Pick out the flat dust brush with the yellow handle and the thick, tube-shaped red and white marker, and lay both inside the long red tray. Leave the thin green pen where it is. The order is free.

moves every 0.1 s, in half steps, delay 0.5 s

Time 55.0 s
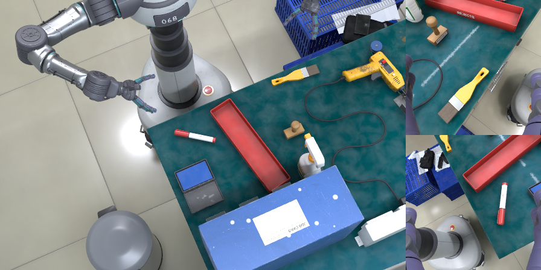C571 R439893417577563511500517401083t500450596i508549597m492549597e360867443 L547911474460558429418512555083t500550596i508451597m492451597e525848497

hold
R500504500 L500504500
R500514500e500514500 L500514500e500514500
R500528500e500530500 L500528500e498530501
R500540500e500542500 L500540500e500540500
R500550500e499544498 L500550500e504546499
R500550500e500542500 L500550500e504546499
R498542501e500542500 L500542500e500542500
R498538501e500542500 L498538501e497540500
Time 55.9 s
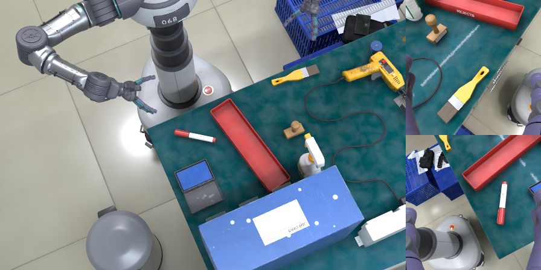C571 R439897417577563511500517401083t500450596i508549597m492549597e360870443 L547915474460557429418512555083t500550596i508451597m492451597e526851497

R500542500e500542500 L498542501e500542500
R500540500e500542500 L500542500e500542500
R501540502e500542500 L501540502e500542500
R500540500e500542500 L501538502e500542500
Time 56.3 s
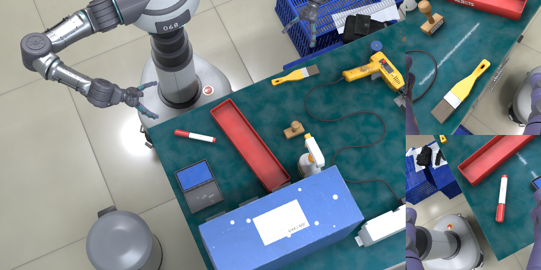C571 R439907417577563511500517401083t500450596i508549597m492549597e360879443 L547925474460557428418512555083t500550596i508451597m492451597e526861497

R500542500e500542500 L500542500e500542500
R500540500e500542500 L500542500e500542500
R500532500e501538502 L500532500e496536501
R500520500e501528502 L500518500e493524501
